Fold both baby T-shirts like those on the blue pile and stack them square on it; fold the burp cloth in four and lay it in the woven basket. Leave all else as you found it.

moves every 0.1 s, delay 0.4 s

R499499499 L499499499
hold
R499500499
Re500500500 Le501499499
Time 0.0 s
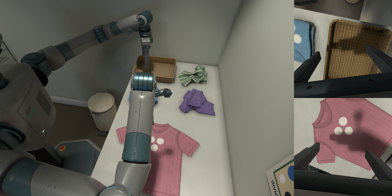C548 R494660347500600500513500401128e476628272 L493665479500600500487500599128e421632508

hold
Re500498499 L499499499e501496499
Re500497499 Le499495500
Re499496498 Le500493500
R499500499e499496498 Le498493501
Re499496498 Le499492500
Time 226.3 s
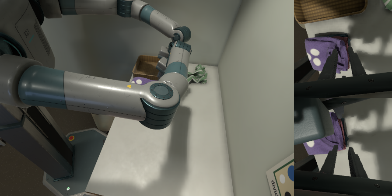C548 R514661412476596517578529445029e501585320 L517660435474596506594527481029e468580483

hold
hold
R498499500
hold
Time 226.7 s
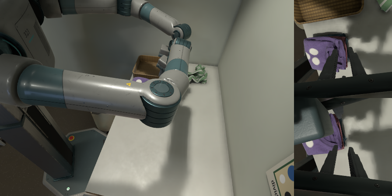C548 R515659411479596516578527444029e501583320 L519659435476597505595524481029e468579483

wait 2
R502498502500502499504 L502495505500501498500
R506495505500504498500 L505491512499503497504e499492506
R513492509499507496500 L512484522499506495500
R517489512498509495500 L518479529499509493497
R521488515498511494500 L523475535499511492500
R522488517498512494500 L525474537499513491500
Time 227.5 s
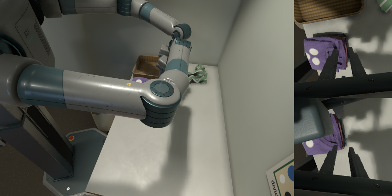C548 R515659411479596517578527444033e501583320 L519658435477597505595524480029e468579484

R522490518498513494500 L526475538499514491500
R522492518498513494500 L526475537499514492500
R523492519499513493500 L525476536500515492500
R524492521499513493500 L524477534501515493500e496488509
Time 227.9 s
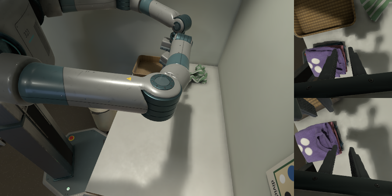C548 R522655415486598517573521435033e502580324 L525652444485599506594516470031e466573490

R524492523500513494500 L524478533501516493500e498487505
R524492524500513494500 L526480534502516493500
R523493524500513494500 L526481534502517493500
R522494524500513494500 L526481533502518493500
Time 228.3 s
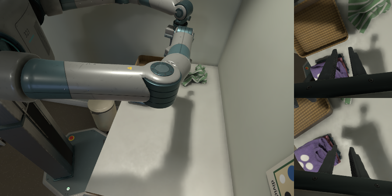C548 R530653422496599516563515424033e503577332 L535643458496600506588507454031e463569496

R522494525500513494500 L526481532503519493500
R522495526501513494500 L526482531503519494500
R523495528501513494500 L525483528504519494500
R523495529501512495500 L524484526504520494500
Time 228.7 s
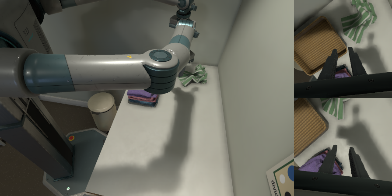C548 R539650431505599515550510414033e502574342 L544636471505600508577501437031e462564499

R520495529501512495500 L523486523505519494500
R516496527500511495500 L520489522505518495500
R511498522500509496500 L516492517504514496500
R508499516500506497500 L511494512503511497500
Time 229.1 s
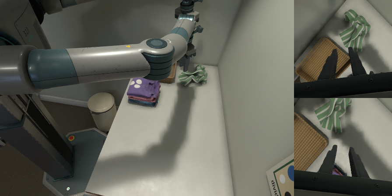C548 R548649441514598514536508407033e500573355 L554630482515599508560498420031e461562499

R504499509501503498500 L505496506
hold
L499498498
hold
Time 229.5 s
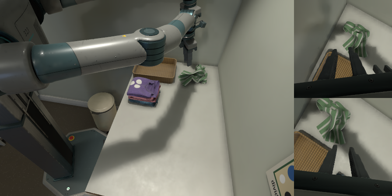C548 R555648451520597511523507403033e495573371 L562626491522597509540499408031e462561498

hold
hold
hold
R498499497
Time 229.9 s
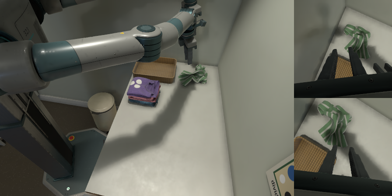C548 R556648454522597511521507402033e494573375 L564625493524597509535500406031e462561497

L498498497
hold
R498498498
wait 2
R498500498e498504506 L498500499e503501493
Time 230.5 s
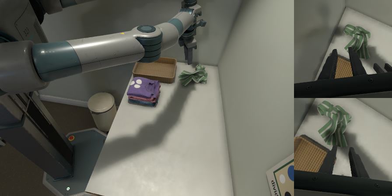C548 R556648454522597512521507402033e494573374 L564625492524597509535500407031e462561497

R498505498e498509507 L498505499e503506493
R499512498e497516506 L498511499e503514493
R499519499e497522507 L498519498e503522494
R499526499e497527507 L498526498e503528494
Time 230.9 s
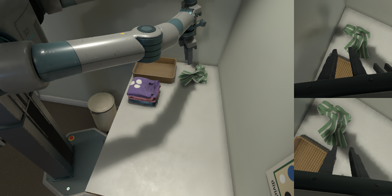C548 R556648453522597512521507402033e494573374 L564625492524597509535500406031e462561497

R498530499e497531506 L499530499e503531494
R498524498e498528506 L499525499e503528493
R498521498e498526505 L499521499e503525494
R499518497e498524505 L498518498e503524494
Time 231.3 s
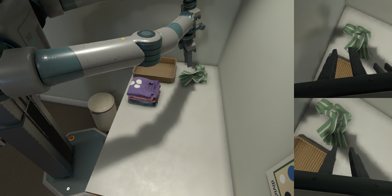C548 R556653453522597512521507402033e494577374 L564631492524597509535500406031e462565497

R498518498e498522505 L498517498e503522494
R499519498e498522505 L498519498e503523493
R499521499e497525506 L498521499e503526493
R499524499e497528506 L499524499e503528494
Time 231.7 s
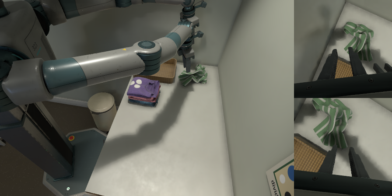C548 R556663454522597512521507402033e494587374 L564640492524597509535500406031e462574497

R498522498e498527505 L499522499e503526494
R498519498e498523505 L498519498e503523494
R499518498e498522505 L498518498e503522494
R499521498e498524505 L498521498e503525494
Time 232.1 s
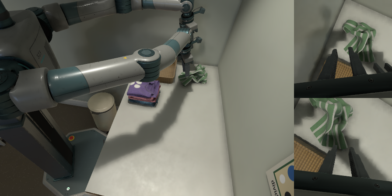C548 R556671453522597512521507402033e494594374 L564648492524597509535500406031e462582497

R498522499e498526506 L499522499e503527493
R498519499e498525505 L499518499e503525493
R498512499e498519505 L499511499e503518493
R499504498
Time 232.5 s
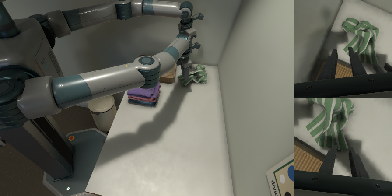C548 R556679453522597512521507402033e494602374 L564656492524597509535500406031e462590498

hold
hold
hold
hold
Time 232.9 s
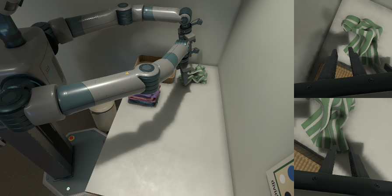C548 R556685454522597511521507402033e494610374 L564663492524597509536500407031e462598497

hold
R499501499500500500504 L498502498
R500504499 L498505498
R500508498 L498509497
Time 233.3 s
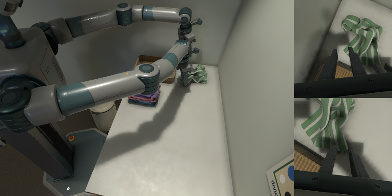C548 R556685453522597512521507402033e494611374 L564662492524597509536500407031e462598497

R501510497499500499500 L499511497
R502511497 L499512496
R502511498 L498512497
R502509498 L497510497500501500500
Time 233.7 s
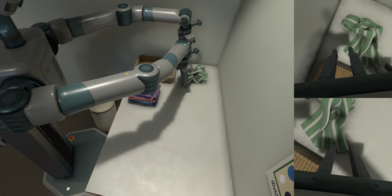C548 R556686454522597512521507402037e494611375 L564664492524597509535500406031e462599497

R501507499499500500500 L498507498
hold
L499500499
hold
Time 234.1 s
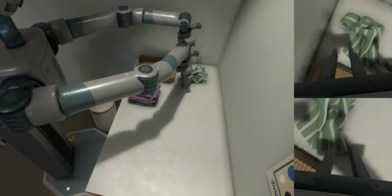C548 R557691453523597511521506402037e493614376 L564669491524597509535500406031e463601497

R498499498
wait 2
R498501498
R498503498
R498504498
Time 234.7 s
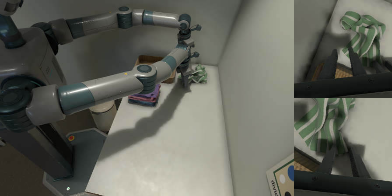C548 R558692453523597510521505402037e491615379 L564670491524597509535500406031e463603497

R499504498
R499503498
R499502498
R499502498
R499502499500500500492
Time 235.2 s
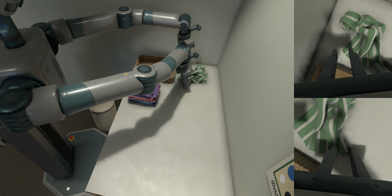C548 R558694453523597510521505402037e491616379 L564670491524597509535500406031e463603497

R498502500
R498502501500500500490
R497502502
R497502501500500499495
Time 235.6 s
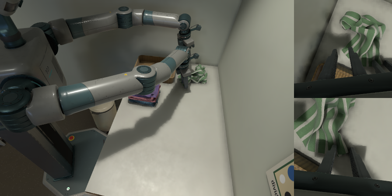C548 R558694453523597510521505402037e491616379 L564670491524597509535500406031e463603497

R497502502
R497501502500500500494
R497502503
R497502502500500500495
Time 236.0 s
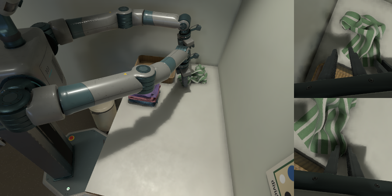C548 R558694454523597510521505402019e490616380 L564670491524597509535500406031e463603497

R497501502
R496501502
hold
hold
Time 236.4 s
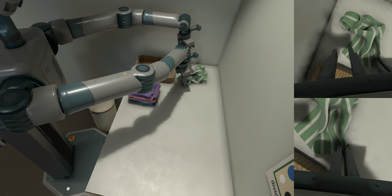C548 R558694455523597510521505402008e490616382 L564670491524597509535500406031e463603497

hold
R498501499502500500500 L498499499
R498500498505501500500
R498498498508501499500 L497498500
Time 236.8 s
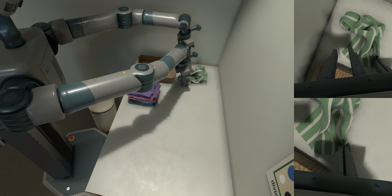C548 R558694456523597510521505402003e489616383 L564670491524597509535500406031e463603497

R498497497511501499500 L497498500
R497496497513502500500 L496498500
R497495497514503501500 L495498499
R498495497514504501500
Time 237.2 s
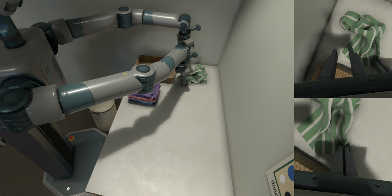C548 R557694457524596513520508402003e490616381 L563670491524597509535500406031e462603497

R499495497513505502500 L497499499
R499496497512508503500 L498501499
R499496498512511505500 L498504498
R499496499511514506500 L498507497499501499500
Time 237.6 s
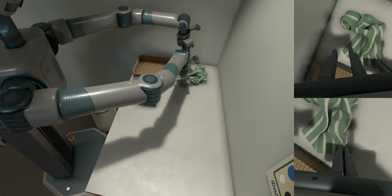C548 R557693456525593527518523404003e496617366 L563670491524597509535500406031e462602499

R499496499510516507500 L497510496
R499497499509517507500 L497511497499501499500
R498498499508517508500 L497511497499501500500
R499498498507516508500 L498512497499501500500
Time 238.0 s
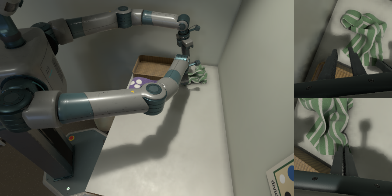C548 R557692456525589538506538408003e499620356 L562671491524597509535500406031e461603500

R499498499506516508500 L498514496499502499500
R499498499505516509500 L497517496
R499499500504517509500 L497518496499501499500e501509498
R499499500503516509500 L498518497499501500500e504509493
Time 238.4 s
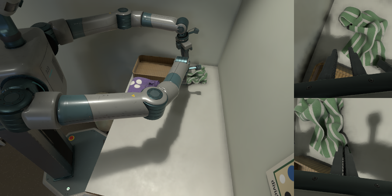C548 R557691456525587542483547413003e500621352 L562676491525597507533498406031e461605501

R499499499502515508500 L499515497
R499498499502514508500 L499514498
R499499499502514508500 L498513498
R498499500502513507500 L498512498
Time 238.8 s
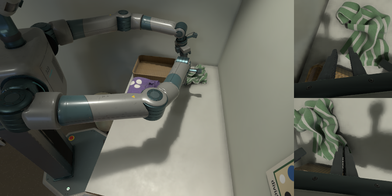C548 R557691456524587542460549422003e499622352 L561682489526596506532497405031e460609502

R499500499501512506500 L498511498
R499499499501509505500 L499509499
R499498499501506504500 L499506499
L499503499
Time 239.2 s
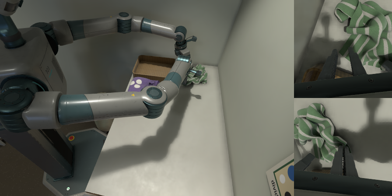C548 R557691456522589540442545432003e499622354 L561688489526597505531497405031e460611501

hold
R499499499500501500500
hold
hold
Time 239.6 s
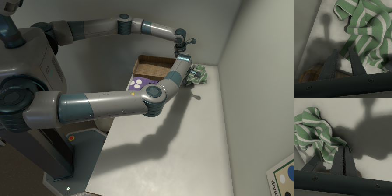C548 R557691456521590539433542439003e499622356 L561691489526597505531497405031e460614500

hold
L500501499
L501503499
L501504499
L501504499
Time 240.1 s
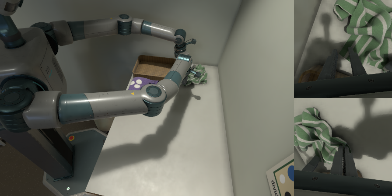C548 R557691456521590539432542440003e498622357 L561692489526597505531497405031e460614500

L501503500
L500503500
L500502499
L499502499500500500495
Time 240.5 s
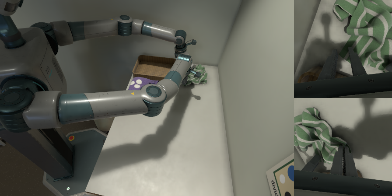C548 R557691456521590539432542440003e498622357 L562693489526597505531497405031e461615499

L500502498
L499502498500500500492
L499502497
L499502497501500500494
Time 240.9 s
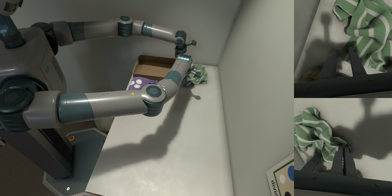C548 R557691456521590539432542440003e498622357 L563694489526597505531496405029e461616498

L500502496
L499502496501500500496
L499502495
L499502495500500500495
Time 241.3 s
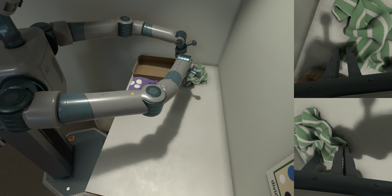C548 R557691456521590539432542440003e498622357 L563694488526596504531496405011e462616498

L499502495
L499502495
hold
hold
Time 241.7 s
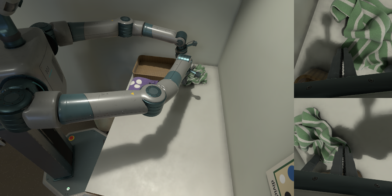C548 R557691456521590539432542440003e498622357 L563694487526596505531497405002e462616497

hold
R499498499 L499501499
R499493497500502501500 L499495498499498500500
R499486495500503501500 L499487497498497500500
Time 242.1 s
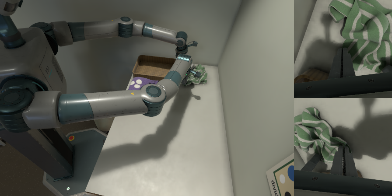C548 R557691456521590539432542440003e498622357 L564694486526596505531497405002e462616496

R498476493501506502500 L499473496496494500500
R498467492502508503500 L499461496495492500500
R497460489502509504500 L499455494494490500500
R496457487501509505500 L499454493493490500500
R496457486500509505500 L499453493492489500500
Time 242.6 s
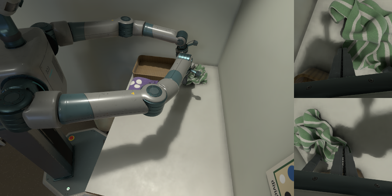C548 R557689455521590538430541442003e499621356 L564692486526597504533495406002e462615496

R496456487500509505500 L498452492492489501500
R495454488501509504500 L497452491492489502500
R495453487501509504500 L495453489492489502500e504476492
R495452486500509504500 L493453486492489502500e502476494
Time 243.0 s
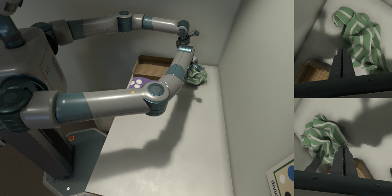C548 R557675451521590538422539451003e501614351 L564676484526597499544488411002e462609498

R495452485500509504500 L492452486492489502500e503475493
R495452486500509504500 L492452486492489502500
R494454486500509504500 L493451486492489503500
R493454487500510504500 L494451486492489503500
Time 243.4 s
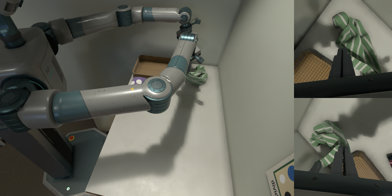C548 R555658447521591536415535460003e502604347 L563659481525597493557480420002e462601498

R492454487500510504500 L494452486492488503500
R492454487501510504500 L493455486493489503500
R492457488501509504500 L493458488494489503500
R494465490500508503500 L494467490495491502500
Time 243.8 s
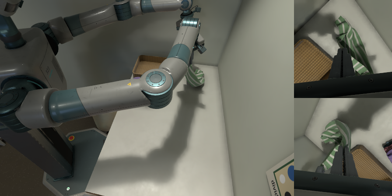C548 R554641442520592534410531470003e502594344 L561642476523596487568474431002e461591498

R496475493500506502500 L495476492496493502500
R497486496 L496487495
hold
R499498498
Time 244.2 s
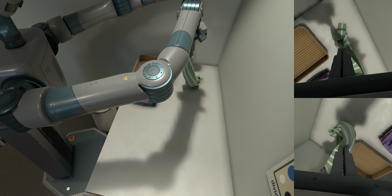C548 R551626437520593532405527482003e501585342 L560626472522596481578471444002e462584494

hold
hold
hold
R499497499 L498497499e501496495
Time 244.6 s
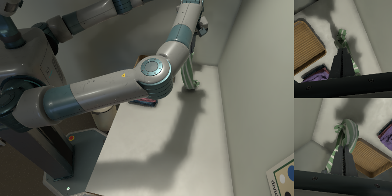C548 R551621436520593531404525486003e500581342 L559621470521596480580471448002e462581492

R499492499e500494504 L498492499e502492495
R499485499e500487504 L498485499e503486494
R498477499e500481505 L498478499e503481493
R498471500e499476506 L498472499e504476492
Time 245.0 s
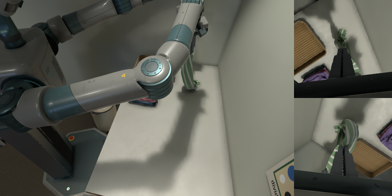C548 R551621436520593531404525485003e500581342 L559621470521596480580471448002e462581492

R498468500e499473506 L498468499e504473491
R499470499e499474505 L498470499e504474492
R499472499e500475504 L498471499e503474492
R499474499e500477504 L498473499e503475493
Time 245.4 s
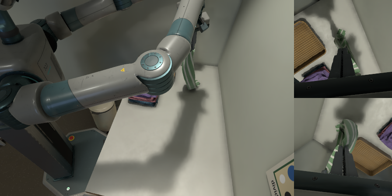C548 R551615436520593531404525485003e500577342 L559616470522595480580471448002e462576492

R499475499e500478504 L498475499e503477494
R498476499e500479504 L498476499e503479494
R498476499e500479504 L498476499e503479494
R499476499e500479504 L498476499e503478494
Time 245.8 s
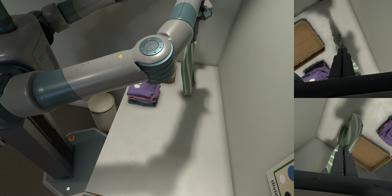C548 R551604436520593531404525485003e500566342 L559605470521596480580471448002e462565491

R499475499e500478504 L498476499e503478494
R499475499e500477504 L498475499e503477494
R498474499e500477504 L498474499e503477494
R498476499e500478504 L498476499e503477495
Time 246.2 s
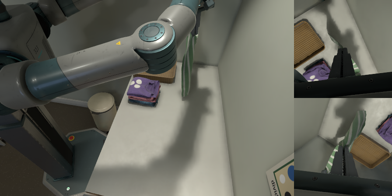C548 R551596436520593531404525485003e500558342 L559596470522596480580471448002e462557491

R499482499e501482503 L498482499e503481496
R499489499 L498490499
hold
hold
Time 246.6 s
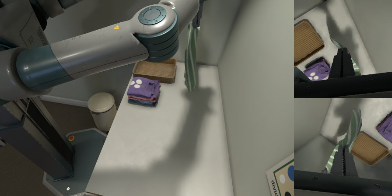C548 R551587436520593531404525485003e500549342 L559587470522596480580471448002e462548491

hold
hold
R498498499
hold
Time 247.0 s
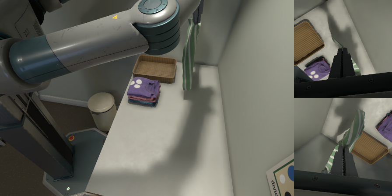C548 R551583436520593531404525485003e500544342 L559584470521596480580471448002e462542492

hold
hold
hold
hold
